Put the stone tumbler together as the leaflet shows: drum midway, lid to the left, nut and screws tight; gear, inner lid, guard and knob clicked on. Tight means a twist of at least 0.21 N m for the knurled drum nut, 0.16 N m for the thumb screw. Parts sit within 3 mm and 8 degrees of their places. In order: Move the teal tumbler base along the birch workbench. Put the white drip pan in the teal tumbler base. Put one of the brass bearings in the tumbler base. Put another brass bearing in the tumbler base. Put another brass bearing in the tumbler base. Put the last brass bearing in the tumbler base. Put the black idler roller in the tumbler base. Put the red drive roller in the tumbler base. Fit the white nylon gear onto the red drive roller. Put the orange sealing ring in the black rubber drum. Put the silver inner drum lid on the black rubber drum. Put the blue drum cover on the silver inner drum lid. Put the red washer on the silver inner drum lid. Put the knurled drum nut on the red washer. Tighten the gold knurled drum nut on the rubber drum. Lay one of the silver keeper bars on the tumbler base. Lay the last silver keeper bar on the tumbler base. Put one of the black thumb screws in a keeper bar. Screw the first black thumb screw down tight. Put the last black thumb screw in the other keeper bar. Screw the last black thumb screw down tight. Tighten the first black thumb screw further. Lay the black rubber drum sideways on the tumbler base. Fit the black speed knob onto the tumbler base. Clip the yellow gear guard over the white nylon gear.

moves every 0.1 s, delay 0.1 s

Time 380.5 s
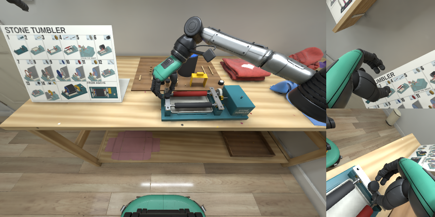C550 R500574331500600500411501455026t514524624i524565625m506564626r490540566l479540560e582534289 L416506343491587548515549414038t515480625i524427625m506427625r490460566l479461559e375515240 E500534

R501500500500539500500i500496500m500495500
R501499500500551500500i500496500m500495500
R500500499500554501500i500496500m500495500e532484482
R499499499501552501500i500496500m500495500
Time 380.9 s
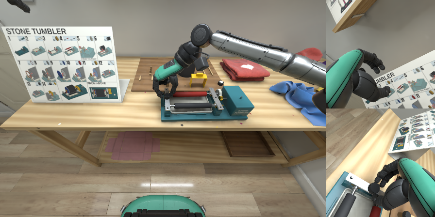C550 R500575332501600500402501518021t513522624i524560625m506556625r490540566l479540560e593531283 L416506344491587548514549414038t515480625i524427625m506427625r490460566l479461559e375516240 E500534

R498499498501550501500i500495500m500495500
R498499497500550501500i500495500m500499500
R499500498500551501500i500495500
R499501499500554500500i500495500
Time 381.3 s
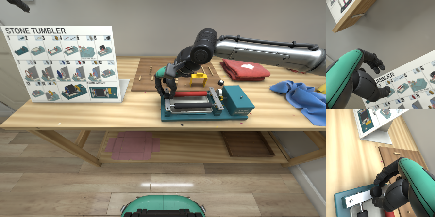C550 R500574331500600500436501577026t510517624i524554625m507561628r490540566l479540560e595523281 L416506344491587548515549414038t515480625i524427625m506427625r490460566l479461559e375516240 E500534

R500501500501556500500t505511499i500499499m499491496
R501501501500559499500t504516498i499498498m499487495r500501498l500500498
R504502501500560499500t502518497i499497498m498484493r500500497e454493520
R506502501500561499500t501514497i499496499m497483493r500500497l500500497e448496519
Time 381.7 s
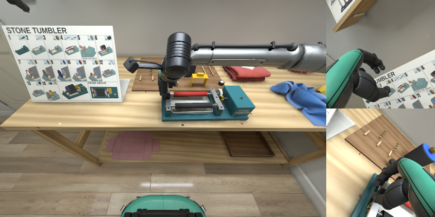C550 R499574331498600500510500600008t515532623i523550624m509560628r490540564l479540558e582520288 L416506344491587548515549414038t515480625i524427625m506427625r490460566l479461559e376515240 E500534

R508501499499559498500i499496499m497484494r500500497e449498515
R506501498499548499500t500504499i499497499r500500497l501501498e457492509
R503501495499532498500l500500498e469482502
R501502494499506498500t500498501i501504501m498496497r499500500l501500500e489478497
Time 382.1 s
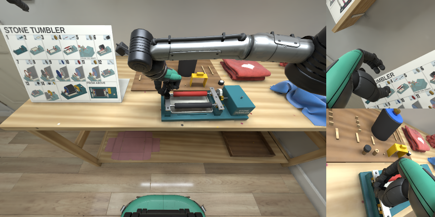C550 R500573332499600502566499575000t515538622i522548623m508554626r490540561l479540555e568518291 L416506343491587548515549414038t515480625i524427625m506427625r490460566l479461559e375515240 E500534

R501502494498482499500t500491502i502514502m499507499r500500503l500499502e512481493
R501502494498460500500t500487503i501517502m500514499r500500504l500498503e534493491
R502501496499447499500i500516501m500513500r500501503l500499503e548502488
R501501498500440500500i500509500m499511500r500500502e553510485
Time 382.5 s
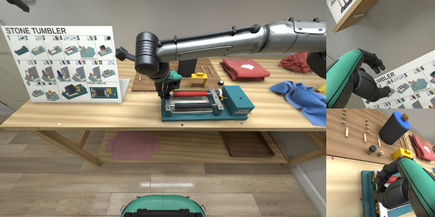C550 R500574332500600500540500592021t515528624i524563625m507565625r490540564l479538558e570512290 L416506344491587548515549414038t515480625i524427625m506427625r490460566l479461559e375516240 E500534

R500501499500439500500i500505500m498507500r500500502
R500500500500440500500l500501501e545512481
R501500500500442500500t496499499
R503500501500446500500t492499499m501500500
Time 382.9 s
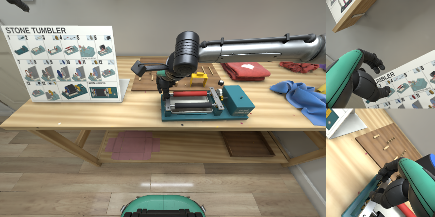C550 R499574331501600500451501587031t521526624i524570625m505573625r490540566l479539559e592517282 L416506344491587548515549414038t515480625i524427625m506427625r490460566l479461559e375515240 E500534

R504500501500449501500t490498499m501497500
R504500503501451501500t489499500m501496500
R502500505501452501500t488502499m500497500
R501500505500451501500t490506499e487532511
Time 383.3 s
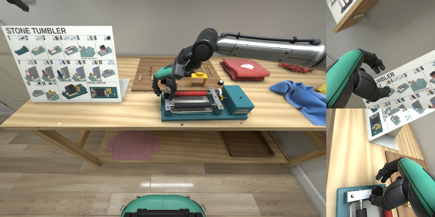C550 R500574331501600500411501545036t517518625i524570625m507570625r490540566l479539560e596522281 L416506344491587548515549414038t515480625i524427625m506427625r490460566l479461559e375516241 E500534

R499499503500446501500t494507499e475532517
R499500500500444501500t501501500i500497500m500498500
R499499499500451501500t505498501i500495500m500495500
R499498500500465501500t506497501i500495500
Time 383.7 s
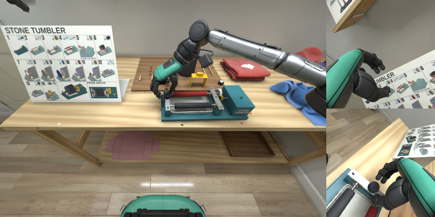C550 R500574331501600501403501474029t510524624i524568625m506568625r490540566l479539560e588533286 L416506343491587548515549414038t515480625i524427625m506427625r490460566l479461559e375515240 E500534

R499499500500491500500i500495500m500495500
R500500500500517500500i500495500m500495500e514496494
R501500499500539500500i500495500m500495500
R501499499500551500500i500495500m500495500
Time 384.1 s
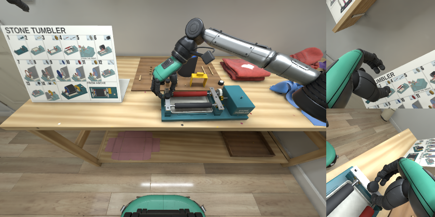C550 R500574332501600500404501471025t515522625i524561626m506561625r490540566l479539560e583534288 L416506344491587548515549414038t515480625i524427625m506427625r490460566l479461559e375515240 E500534

R500499499500554501500i500494500m500495500e532483482
R499499499500552501500i500494500m500495500
R499499499500551501500i500494500m500495500
R498499498501550501500i500495500m500495500
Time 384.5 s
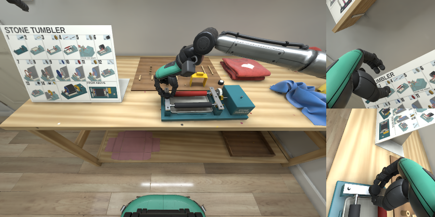C550 R500574331501600499414501551022t512518625i524554626m507557626r490540566l479539560e596526280 L416506343491587548514549414038t515480625i524427625m506427625r490460566l479461559e375515240 E500534

R498500498501551501500t504509499i500498499m500497498
R499500499500553500500t506516498i499497498m499493496r500500498l500500498
R500501500500556500500t505522496i498496497m498490494r500500497
R501501502500559499500t508523496i499498498m497486494r500500497l501500497
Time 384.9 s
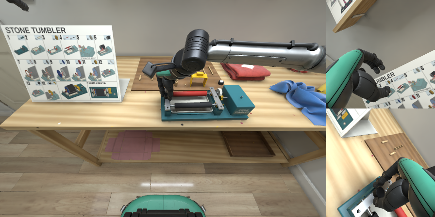C550 R499574331500600500468500595022t501519623i522547624m509563628r490540565l478539558e591521284 L416506343491587548515549414038t515480625i524427625m506427625r490460566l479461559e375515240 E500534

R502501502500561499500t515523497i500498498m497483493r500500497
R505501503500562499500r500500497l501501498e448496519
R508501500500557498500t503508498m497485494r500500497l500500498e452498514
R506500498500536499500i499497499r500500497l500500498
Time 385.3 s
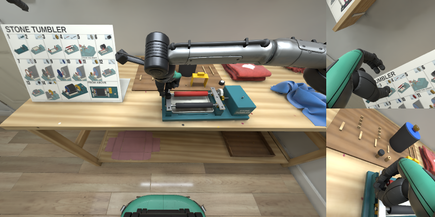C550 R499574332499600501540499592000t515538621i523546623m508553625r490540561l479540556e577520289 L416506343491587548515549414038t515480625i524427625m506427625r490460566l479461559e376515240 E500534

R502500496499514499500i499497499m498492497r500500497l500500498
R501501495l500501498
Rr500501498l500501498
Rl500501498
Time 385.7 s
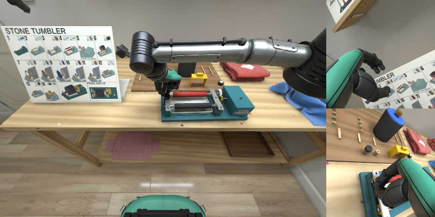C550 R500574333500600502558499581000t516539621i523547624m506555626r491540558l479541553e569520291 L416507344491587548515549414038t515480625i524427625m506427625r490460566l479461559e375516240 E500534

R501501494498507499500r499501499e492496501
R501501494498518500500e483488501
R500501495499512500500t500501500i500499500m499493497e486479498
R499501495499492500500t500495501i501509501m500502498r500500502l500499501e502476494
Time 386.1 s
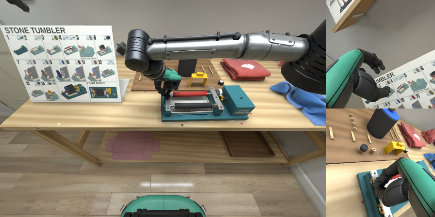C550 R500574332501600501570499571000t515538621i523548624m506555626r490541557l478541551e565515291 L416506343491587548515549414038t515480625i524427625m506427625r490460566l479461559e375515240 E500534

R500501494499469500500t500488502i502519502m500511499r500499506l501499505e524483491
R500501495499452500500t499487502i501519501m500513499l500499504e542499490
R501501498499443500500t499490502i500513500m500512500l500499503e552509487
R500501499499440500500i499507500m500505500r500500502l500500502
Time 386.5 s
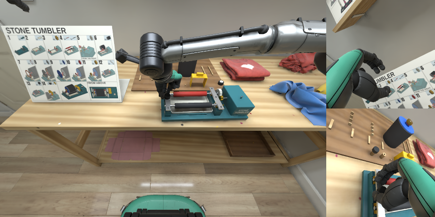C550 R500574332501600501531499595024t515527624i524566625m506567625r490540562l478540556e573512289 L416506344491587548515549414038t515480625i524427625m506427625r490460566l479461559e375516240 E500534

R500500499499440500500t500498501i499502500r500500502e548510481
R500500499500441500500t497499500r500500502l500500502
R502500500500443501500r500500502
R503500501501447501500t490497500
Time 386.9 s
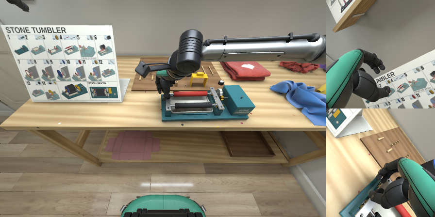C550 R499574331502600499444501583030t522525624i523569625m506570625r490540565l478540558e594518281 L416506343491587548515549414038t515480625i524427625m506427625r490460566l479461559e375515240 E500534

R504500503501450501500t489498500l501500501e512515495
R503500505501451501500t487500500
R502500506500451501500t486503499e493530508
R500500504500449501500t490507498e482537514
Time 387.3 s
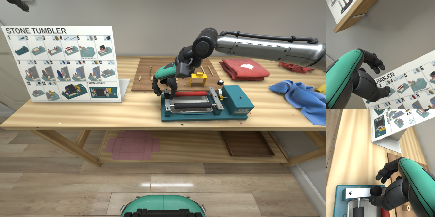C550 R500574331502600500407502537036t514518625i523569625m506570625r490540566l479540559e595522281 L416506344491587548514549414038t515480625i524427625m506427625r490460566l479461559e375516241 E500534

R499500501500445501500t497506499e471529518
R499499499500447501500t505506500i500495500m500496500
R499498499499457501500t507505501
Rt506504501i500495500m500496500
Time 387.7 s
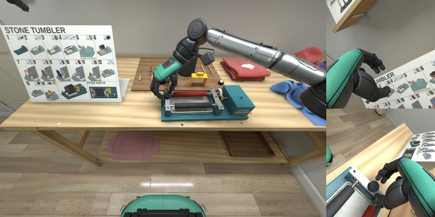C550 R500574331501600501406501466025t511527624i523566625m506568625r490540566l479540559e586533287 L416506343491587548515549414038t515480625i524427625m506427625r490460566l479461559e375515240 E500534

R499500500500504501500t503504500i500495500m500496500
R500500500500529500500t501505500i500495500m500496500e525494489
R501500500500547500500t501506500i500495500m500495500
R500500499500554500500t502500500i500495500m500495500
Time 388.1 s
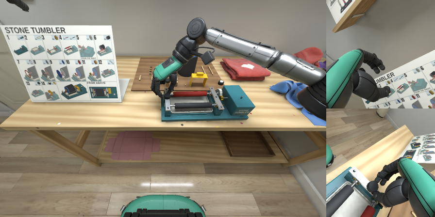C550 R500574332501600500401501489015t512531625i523559625m506562625r490540566l479540559e588532285 L416506343491587548514549414038t515480625i524427625m506427625r490460566l479461559e375515240 E500534

R499500498500554501500i500495500m500495500
R498500497500551502500t504499500i500495500m500495500e518479487
R498500496501550502500i500494500m500495500
R497500495501550501500t507503500i500496500m500499500e499486499
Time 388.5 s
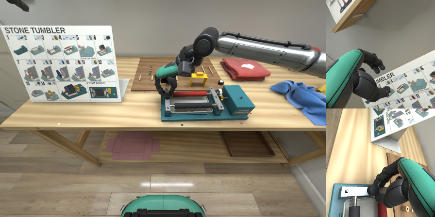C550 R500574332501600500418501557014t506527624i524553626m507559627r490540566l479540559e596525280 L416506344491587548514549414038t515480625i524427625m506427625r490460566l479461559e375515240 E500534

R497501496500552500500t510509499i500498499m499496498e488491507
R497501497500555500500t513516498i499498498m498491496r500500497l500500498e478490513
R498501499500559500500t516524496i499496497m497485494
R500501501500561500500t516526496i499497498m497483493r500500497l501500497e457489520
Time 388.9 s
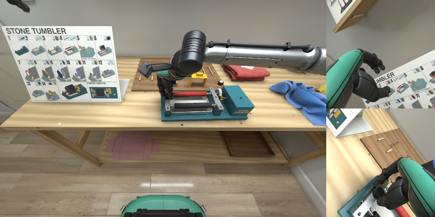C550 R499574331500600500468500595023t501520624i523550624m509568629r490540564l479540558e592522283 L416506344491587548515549414038t515480625i524427625m506427625r490460566l479461559e375516241 E500534

R503502503500562499500r500500497
R507502503500562498500t503515496i500499500r500500497l501501498
R508501500500555498500m497490496r500500497l500500498e452495512
R503500498500543499500l500500498e460487506
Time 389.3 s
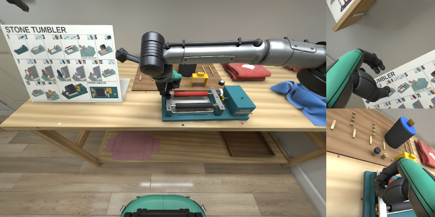C550 R500574332499600500555500583000t516542622i523550624m507555624r490540560l479540555e570519291 L416506343491587548515549414038t515480625i524427625m506427625r490460566l479461559e375515240 E500534

R501500496500520499500t500502498i499498499m499496498l500500499e479478499
R500500495500494499500t500494501i501507501m500504500r500500502l500500502e502484496
R501500495499469500500t500485502i501514501m500511500r500500504e525491493
R502500497499453500500t500483502i501516501m500511500l500499505e543496489
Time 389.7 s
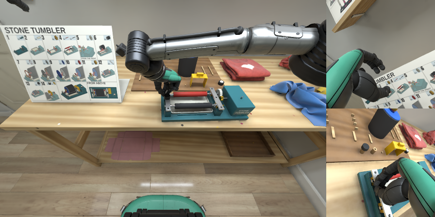C550 R500574332501600501562499579003t516539622i524554625m507559625r490540561l479540555e566514291 L416506344491587548515549414038t515480625i524427625m506427625r490460566l479461559e375515240 E500534

R502500499500443500500t499485502i500512501m500510501
R501500499500440500500t499491501i500509501r500500502e551505482
R500500499500440500500i499504500r500500502
R500500499500441501500t497498500i500501500
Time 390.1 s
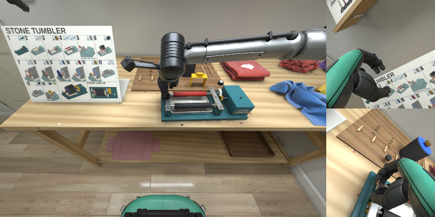C550 R499574331501600500479501598032t521523625i524570626m506570625r490540565l478539559e587515284 L416506344491587548515549414038t515480625i524427625m506427625r490460566l479461559e375516240 E500534

R502500500500444501500t493498500r500501501e531514485
R502500501501448501500t493499500i500499500
R502500503501451501500t492501500m500499500
R502500504500452501500t492504499
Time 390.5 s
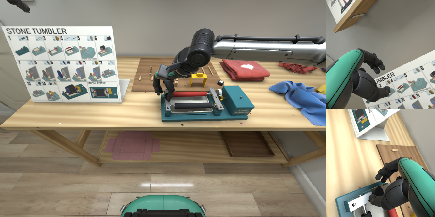C550 R500574331502600500419502559038t518517625i524570626m507571626r490540566l478539559e595521281 L416506344491587548515549414038t515480625i524427625m506427625r490460566l479461559e375516241 E500534

R501500504500452501500t492507499e493530508
R499500502500449501500t495508499e482534514
R499500500500444501500t499507499
R499499500500447501500t503500500i500494500m500494500
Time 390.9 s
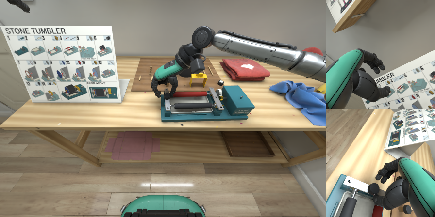C550 R500574331501600501400502491030t510525624i524569626m506570626r490540566l478539559e589532285 L416506344491587548515549414038t515480625i524427625m506427625r490460566l479461559e375515240 E500534

R499498500500458501500t504498500
Ri500494500m500494500
R500500500499504500500t502499500i500494499m500494499e503497499
R501500500500529500500i500494499m500494499e523494490
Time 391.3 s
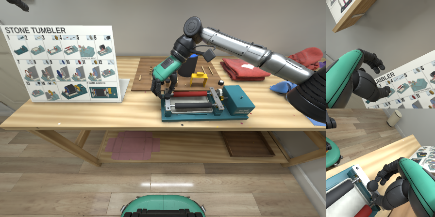C550 R500574331500600501410500456025t514523624i524563626m506563626r490540566l478539559e581534289 L416506343491587548515549414038t515480625i524427625m506427625r490460566l479461559e375515240 E500534

R501499500500547500500i500495500m500495500
R500498499500554501500i500496500m500496500
R500500498500554501500i500496500m500495500e527481484
R499500499501551501500t501500500i500495500m500495500
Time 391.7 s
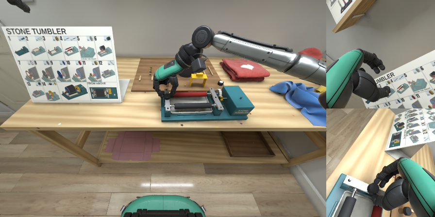C550 R500575332501600500402501518020t513522624i524556625m506557625r490540566l478539559e592532284 L416506344491587548514549414038t515480625i524427625m506427625r490460566l479461559e375516240 E500534

R498499498501550501500i500495500m500495500
R498499498500550501500t504506500i499500500m499498499
R499500498500552501500t507514499i499499499m499495497r500500499l501500499
R499501499500555500500t508521497i499498498m498490494r500500497l501500497
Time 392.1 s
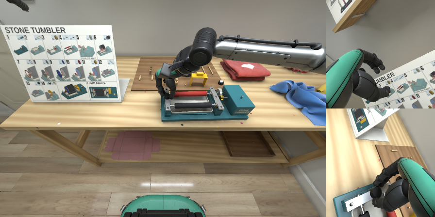C550 R500574331500600500443500582026t510516625i523553625m507561628r490541565l479539559e595522281 L416506343491587548515549414038t515480625i524427625m506427625r490460566l479461559e375515240 E500534

R500501501500558499500t506523496i499496498m498486494
R502502503500560499500r500500497l501500497
R505501502500562499500t501514496i500497499m498484493r500500497l501500498
R507501500500562499500t500506499m498485494r500500497l500500498e448497517
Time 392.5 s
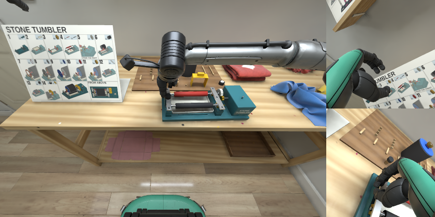C550 R499574332499600500509500600003t516537622i522549623m508559628r490540562l479539556e585520286 L416506343491587548515549414038t515480625i524427625m506427625r490460566l479461559e376515240 E500534

R509501499500554498500i500497499r500500497l500500498e454493511
R504501497500542498500i499497500e462486505
R501501495499519498500t500501500i499500500m499495497e479482500
R499501495499494499500t500494501i501509501m500503499r500500502l500500502e502484496
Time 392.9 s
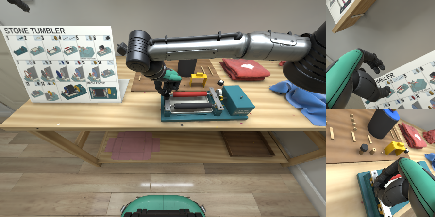C550 R500574332500600501570499572000t516538622i523549624m507555626r491540559l479539553e565515291 L416506344491587548515549414038t515480625i524427625m506427625r490460566l479461559e375515240 E500534

R500501495499469500500t499488502i503518501m500511499r500500506l500501504e524490493
R501501496499452500500t499487503i501518502m500512500l500500504e541495489
R501500498500443500500t499490502i500512501m500512500l500500504e550500485
R500500499500440500500i499507500m499509500r499500502l500499502
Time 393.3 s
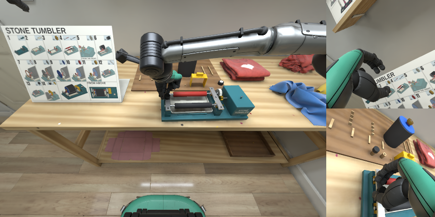C550 R500574332501600500520500598028t515525625i524567625m507568625r491540565l479539558e578513288 L416506344491587548515549414038t515480625i524427625m506427625r490460566l479461559e375516240 E500534

R500500499500440500500t499497500i500503500l500500502
R501500500500441500500m499501500r500500501e541514482
R502500500500444501500i500499500m500498500
R504500501501448501500t490498500i500499500m500497501
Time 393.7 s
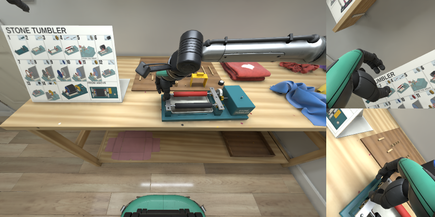C550 R499574331501600499443501582032t522524625i524570625m506572625r490540566l478539560e594517281 L416506343491587548515549414038t515480625i524427625m506427625r490460566l479461559e375515240 E500534

R504500503501454501500t489499499
R503500504501470501500t488501499e504510499
Rt488505499m500499500e502502499
Rt491508499
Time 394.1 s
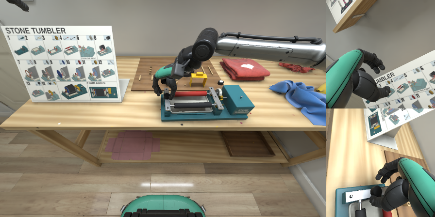C550 R500574331501600500414501551037t513518625i524569625m506570626r490540566l478539560e596521280 L416506343491587548514549414038t515480625i524427625m506427625r490460566l479461559e375515240 E500534

R499499502500499501500t495509499
R499499501t499509499
Rt501510499
Rt503510499
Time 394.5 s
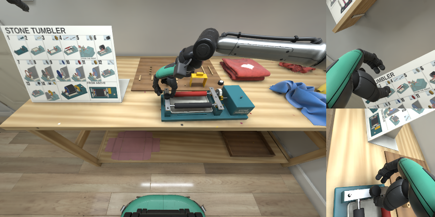C550 R500574331500600500414500551034t508520624i524569625m506569626r490540566l478539560e596521280 L416506343491587548515549414038t515480625i524427625m506427625r490460566l479461559e375515240 E500534

R500499498t505510499
R503499494t506511499
R503499493t506504500i500495500m500494500
R501499495t506501500
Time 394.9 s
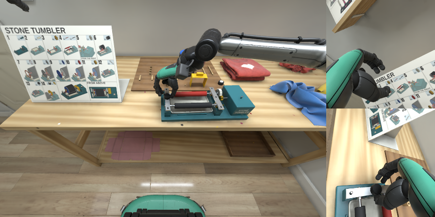C550 R501574330500600500414500551028t510525624i524568625m506568626r490540566l478539560e598522279 L416506343491587548514549414038t515480625i524427625m506427625r490460566l479461559e375515240 E500534

Rt505499500i500495500m500494499
Ri500495500m500494500
Ri500495500m500495500
Ri500495500m500495500
